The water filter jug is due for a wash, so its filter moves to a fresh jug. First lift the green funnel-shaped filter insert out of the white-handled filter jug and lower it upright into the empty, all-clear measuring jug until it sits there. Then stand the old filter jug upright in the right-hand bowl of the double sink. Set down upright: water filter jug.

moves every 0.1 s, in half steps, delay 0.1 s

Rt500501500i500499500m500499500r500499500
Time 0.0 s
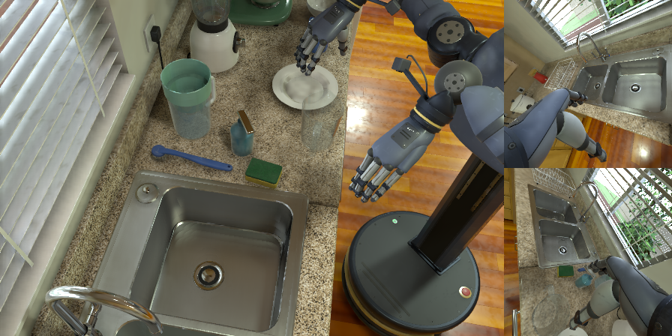C554 R548693467500600500418500443096t515488623i521606624m504606625r487607622l472604602e594674552 L563684376500600500582500557096t515512623i521394624m504394625r487393622l472396602e636656331

R486506505t500509501i500491501m500491500r500491500l500493504
R463516513498500502500t500511501i500487501m500488500r500488500l500491505
R440528524498500506500t500515501i500486501m500488500r500488500l501491504
R419536532495500508500t500513500i500488500m500488500r500488500l501490504
R407538537493500508500t500512500i500489500m500488500r500488500l500492503
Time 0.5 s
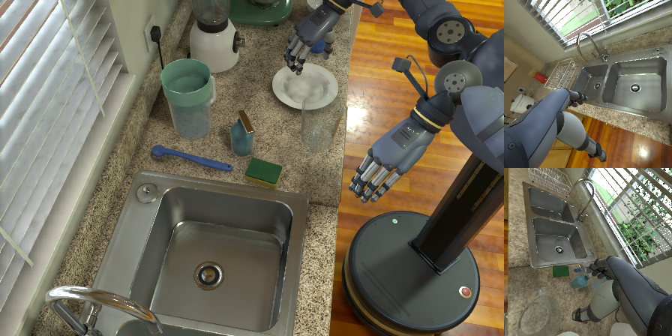C554 R538698470498600499418497443075t515502624i521591626m504593625r488594622l472595607e597673553 L563684376500600500582500557096t515512623i521394624m504394625r487393622l472396602e636656331

R403536539493500510500t500513500i500489500m500488500r500488500l500487502
R403532539493500512500t500511500i500490500m500488500r500488500l500488500
R403528537493500514500t500506500i500498500m500499500r500495500l500494499
R403524537493500514500t501519497i500491499m500496499r500496500l500497499
R403518537493502512500t500501500i500498500m500499500r500498500
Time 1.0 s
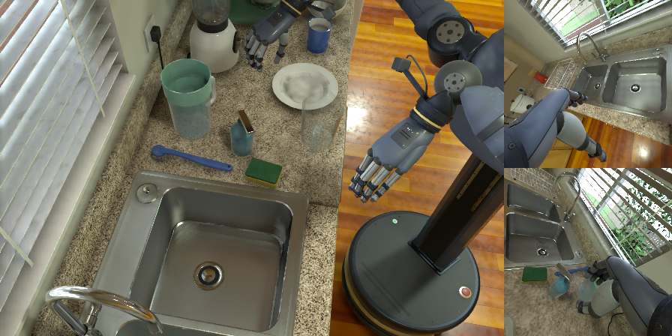C554 R511707480489599492419486443046t515518624i521578626m504579625r488578622l472579609e595675552 L563684376500600500582500557096t515512623i521394624m504394625r487393622l472396602e636656331

R403514537493502512500t501513497i500489498m500492499
R401512537493500512500t499492501i500502500m500498500
R401512537495500510500
R401518533495500508500
R420526526
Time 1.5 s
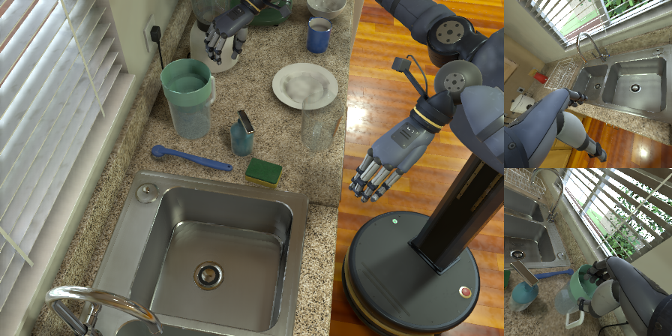C554 R484711490481597486420476445039t515520624i521574625m504575625r488576622l473578609e583682547 L563684376500600500582500557096t515512623i521394624m504394625r487393622l472396602e636656331

R451534516
R477526508
R494510502
hold
hold
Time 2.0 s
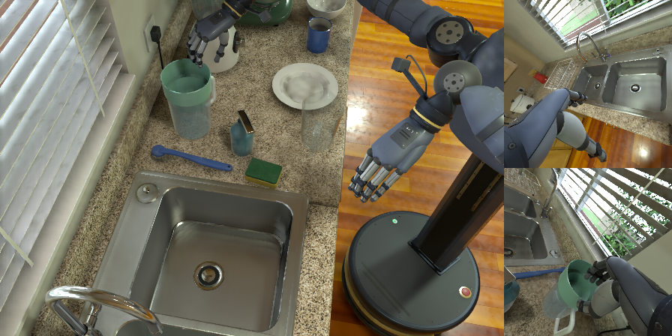C554 R474717494479597485420474445042t514518624i521575625m504575625r488576622l473578609e576687542 L563684376500600500582500557096t515512623i521394624m504394625r487393622l472396602e636656331

R500504500t501501500r500499500l500498500
R500520502t501505500i500496500m500496500r500495500l500494500
R500538502r500495500
R498552502t500505500i500496500m500496500r500495500l500495500
R496556502t500503500i500496500m500496500
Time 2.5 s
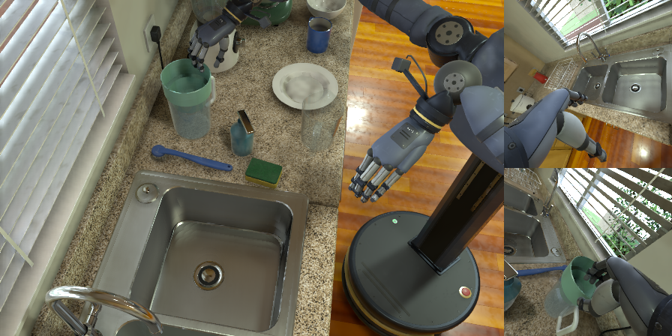C554 R474723494479597485420474445034t515523624i521572625m504572625r488571622l472572609e576687543 L563684376500600500582500557096t515512623i521394624m504394625r487393622l472396602e636656331

R498552500t500509498i500496499m500498500
R500540500t500501500i500498500m500498500r500499500
R500522500t501510498i500495499m500498500
Rt500497501i500501501m500499501
Rt500507499i500497500m500498500
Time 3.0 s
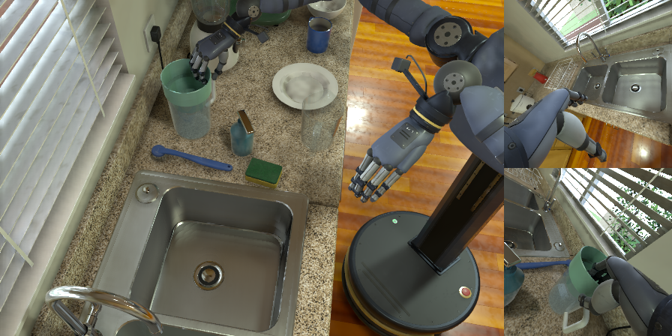C554 R473733494479597485420474445022t516530623i521566625m504568625r488569622l472571609e576688542 L563684376500600500582500557096t515512623i521394624m504394625r487393622l472396602e636656331

Rt499494501i500502501m500501500
hold
Rm500501500
Rt500503500i500495500m500495500r500495500l500495500
Rt500504500m500495500
Rt500504500i500494500m500495500r500495500l500495500
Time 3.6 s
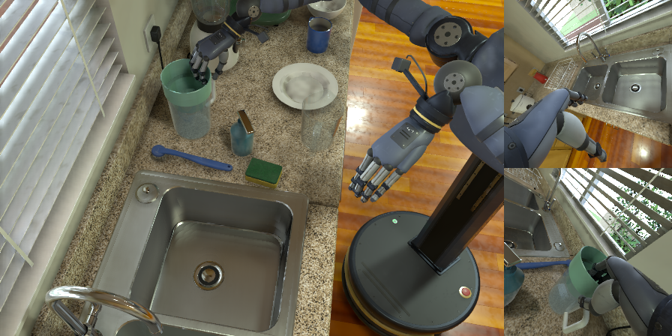C554 R473733494479597485420474445026t515526624i521567626m504568625r488568622l472570609e576688542 L563684376500600500582500557096t515512623i521394624m504394625r487393622l472396602e636656331

Rt500503500i500494500m500495500r500495500l500495500
Rt500503500i500494500m500495500r500495500
Rt500503500i500494499m500495500r500494500l500495500
Rt500503500i500494499m500495500r500494500l500495500
Rt500504500i500495500m500495500r500494500l500499500
